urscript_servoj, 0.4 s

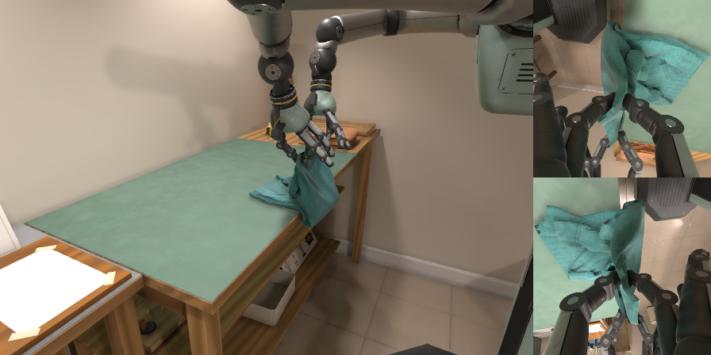R joints 93 36 -100 108 -64 11 -16, 472 -61 959, -10 34 -93, -99 0 11, 0, tips 0 -9 146, 23 84 143, 0 9 149, -23 78 145. L joints 93 36 -100 108 -64 11 -16, 472 62 959, -10 -34 -94, 99 1 -10, 0, tips 0 8 146, 23 -88 141, 0 -10 149, -23 -77 145. Torso joints 771. Base. Camera 157 782 1207, 46 -81 -36, -87 -49 -1
servoj([1.6202, 0.6341, -1.7475, 1.8880, -1.1145, 0.1944, -0.2737]) # right
rq_move(255) # right
set_thumb([0.000, -0.009, 0.146]) # right
set_index([0.023, 0.084, 0.143]) # right
set_middle([0.000, 0.009, 0.149]) # right
set_ring([-0.023, 0.078, 0.145]) # right
servoj([1.6229, 0.6352, -1.7532, 1.8884, -1.1098, 0.1918, -0.2707]) # left
rq_move(255) # left
set_thumb([0.000, 0.008, 0.146]) # left
set_index([0.023, -0.088, 0.141]) # left
set_middle([0.000, -0.010, 0.149]) # left
set_ring([-0.023, -0.077, 0.145]) # left
set_torso([0.771])
set_base([0.000, 0.000, 0.0000])

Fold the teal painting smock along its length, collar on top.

servoj([1.6116, 0.5552, -1.7661, 1.6821, -1.1469, 0.3242, -0.3711]) # right
set_thumb([0.000, 0.009, 0.137]) # right
set_index([0.023, 0.089, 0.140]) # right
set_middle([0.000, -0.020, 0.134]) # right
set_ring([-0.023, 0.077, 0.145]) # right
servoj([1.6144, 0.5564, -1.7718, 1.6794, -1.1439, 0.3284, -0.3686]) # left
set_thumb([0.000, -0.009, 0.137]) # left
set_index([0.023, -0.088, 0.140]) # left
set_middle([0.000, 0.018, 0.134]) # left
set_ring([-0.023, -0.076, 0.146]) # left
set_base([0.000, 0.000, 0.0001])
